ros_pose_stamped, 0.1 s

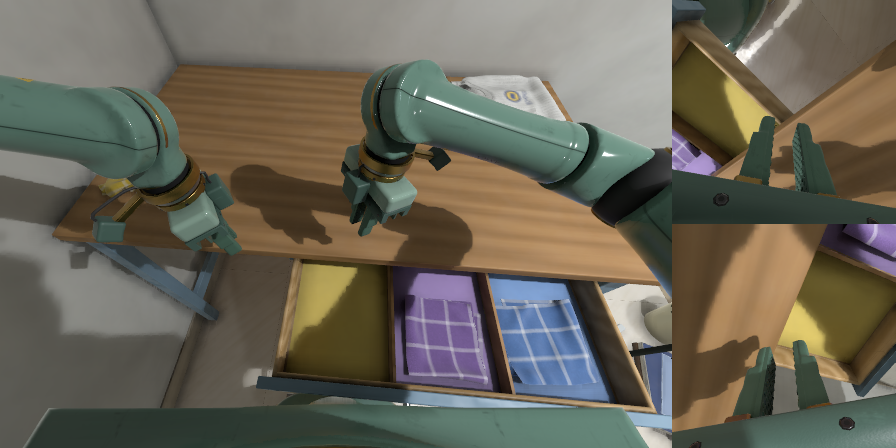R 421 -42 893, -9 15 -98, -88 -47 1, 18. L 384 168 897, -2 -18 -98, 88 47 -10, 18. Base. Head 0 57. Camera 172 1 1274, 54 0 -84, 0 -100 0
right_pose: {position: {x: 0.4212, y: -0.0415, z: 0.8928}, orientation: {x: -0.854, y: 0.512, z: 0.078, w: 0.042}}
right_gripper: {position: 0.0177}
left_pose: {position: {x: 0.3841, y: 0.1681, z: 0.8974}, orientation: {x: 0.507, y: 0.857, z: -0.082, w: 0.036}}
left_gripper: {position: 0.0180}
base: {forward: 0.0000, left: 0.0000, turn_left: 0.000}
head: {pan: -0.001, tilt: 0.996}

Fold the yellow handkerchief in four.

right_pose: {position: {x: 0.4214, y: -0.0423, z: 0.8928}, orientation: {x: -0.854, y: 0.513, z: 0.078, w: 0.043}}
left_pose: {position: {x: 0.3842, y: 0.1675, z: 0.8975}, orientation: {x: 0.507, y: 0.857, z: -0.081, w: 0.035}}
base: {forward: -0.0014, left: 0.0056, turn_left: 0.057}
